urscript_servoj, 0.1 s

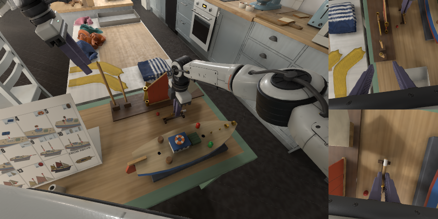R joints 85 -9 -115 39 -74 71 -74, 563 19 44, 0 0 -100, -86 -51 -1, 9. L joints 87 57 -68 74 94 -97 -41, 547 377 277, 13 -23 -96, -86 -51 0, 56. Torso joints 408. Base. Head 9 51. Camera 145 13 572, 62 10 -77, 16 -99 0
servoj([1.4766, -0.1536, -2.0035, 0.6840, -1.2970, 1.2311, -1.2893]) # right
rq_move(237) # right
servoj([1.5259, 1.0035, -1.1852, 1.2949, 1.6387, -1.7005, -0.7205]) # left
rq_move(143) # left
set_torso([0.408])
set_base([0.000, 0.000, 0.0000])
set_head([0.1643, 0.8853])

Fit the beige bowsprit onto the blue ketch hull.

servoj([1.5453, -0.0771, -1.9844, 0.7875, -1.2868, 1.2591, -1.2745]) # right
rq_move(242) # right
